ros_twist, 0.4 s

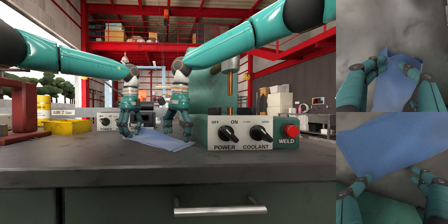R 596 -51 843, 10 7 -99, 84 53 12, 85, tips 0 -53 145, 12 50 147, -12 50 147. L 636 122 839, 2 -2 -100, 86 -51 3, 24, tips 0 22 146, 12 -20 146, -12 -19 146. Camera 179 -4 930, 100 -4 -2, -4 -100 0

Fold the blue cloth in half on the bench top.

right_twist: {linear: {x: 0.000, y: 0.000, z: 0.001}, angular: {x: 0.00, y: 0.00, z: 0.00}}
right_gripper: {position: 0.089}
right_thumb: {thumb_x: 0.000, thumb_y: 0.000, thumb_z: 0.000}
right_index: {index_x: 0.000, index_y: 0.000, index_z: 0.000}
right_middle: {middle_x: 0.000, middle_y: 0.000, middle_z: 0.000}
left_twist: {linear: {x: 0.010, y: -0.015, z: 0.000}, angular: {x: 0.00, y: 0.00, z: -0.13}}
left_gripper: {position: 0.045}
left_thumb: {thumb_x: 0.000, thumb_y: 0.013, thumb_z: -0.001}
left_index: {index_x: 0.000, index_y: -0.024, index_z: 0.000}
left_middle: {middle_x: 0.000, middle_y: -0.025, middle_z: -0.001}
